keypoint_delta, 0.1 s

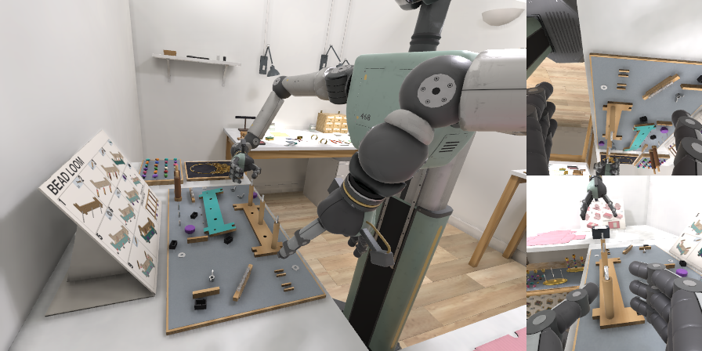R -31 341 851, 21 9 -97, -98 -4 -21, 34, tips 0 -27 145, 23 25 147, 0 25 147, -23 25 146. L 135 287 390, -13 91 39, -95 0 -32, 126, tips 0 76 145, 23 -74 147, 0 -74 147, -23 -74 147. Camera 456, 3 37 93, 100 -9 0

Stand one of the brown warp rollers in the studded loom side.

R479473500514529512508523502t500499500i500501500m500500499r500500500 L500500500
